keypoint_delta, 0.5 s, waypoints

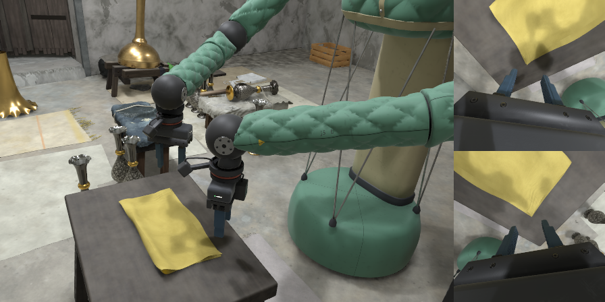R -131 505 861, 0 100 0, -97 0 24, 50. L 15 506 620, -1 100 0, 24 1 97, 50. Camera 1055, 2 47 88, 100 -5 0

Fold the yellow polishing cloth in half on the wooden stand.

R511434508502500501502500501 L512434507501500502501500502
